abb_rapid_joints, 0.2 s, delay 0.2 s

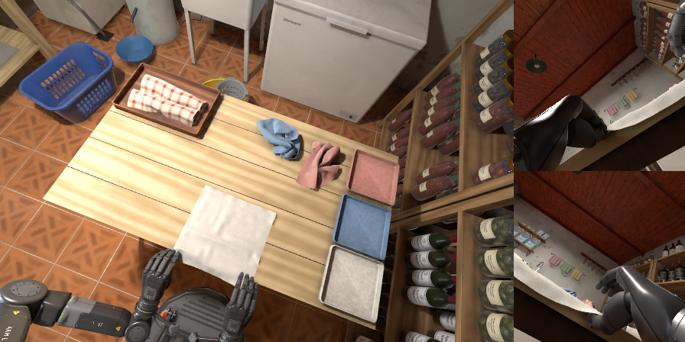R joints 32 36 -100 110 -83 -93 108, 373 -87 19, 95 7 -31, 31 2 95, 46, tips 15 17 124, 21 77 125, 4 77 125, -12 78 122, -28 80 110. L joints 28 42 -97 111 -85 -94 111, 369 137 10, 95 0 -31, -31 1 -95, 0, tips 13 -38 126, 20 -50 125, 4 -47 126, -12 -47 122, -28 -49 109. Torso joints 330. Base. Camera 385 -48 858, 39 5 -92, 34 -93 9
T_ROB_R: MoveAbsJ [31.8,36.0,-100.5,110.4,-83.3,-92.9,108.5], vmax, fine, tool0;
T_ROB_R: g_MoveTo 45.7;
T_ROB_R: Set_thumb [14.8,16.6,124.1];
T_ROB_R: Set_index [21.2,77.4,125.2];
T_ROB_R: Set_middle [4.2,77.0,124.8];
T_ROB_R: Set_ring [-12.4,77.8,121.6];
T_ROB_R: Set_little [-27.7,80.1,109.6];
T_ROB_L: MoveAbsJ [27.6,41.8,-97.0,111.1,-85.3,-93.5,110.6], vmax, fine, tool0;
T_ROB_L: g_MoveTo 0.0;
T_ROB_L: Set_thumb [13.3,-38.4,125.6];
T_ROB_L: Set_index [20.0,-49.7,125.4];
T_ROB_L: Set_middle [3.8,-47.4,126.1];
T_ROB_L: Set_ring [-12.4,-47.4,122.0];
T_ROB_L: Set_little [-27.6,-48.9,108.7];
Set_torso [329.8];
Set_base [0.0,0.0,0.0];

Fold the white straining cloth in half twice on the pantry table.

T_ROB_R: MoveAbsJ [30.5,36.6,-98.9,110.8,-83.0,-95.5,106.9], vmax, fine, tool0;
T_ROB_R: g_MoveTo 45.6;
T_ROB_R: Set_thumb [15.0,16.4,124.1];
T_ROB_R: Set_index [21.2,77.1,125.2];
T_ROB_R: Set_middle [4.2,76.8,124.8];
T_ROB_R: Set_ring [-12.3,77.7,121.7];
T_ROB_R: Set_little [-27.7,79.8,109.6];
T_ROB_L: MoveAbsJ [27.8,41.7,-96.8,110.6,-85.2,-93.4,110.8], vmax, fine, tool0;
T_ROB_L: Set_thumb [17.4,-62.7,116.2];
T_ROB_L: Set_index [19.5,-38.2,120.9];
T_ROB_L: Set_middle [4.6,-41.7,123.1];
T_ROB_L: Set_ring [-12.4,-47.7,121.9];
T_ROB_L: Set_little [-27.7,-49.3,109.2];
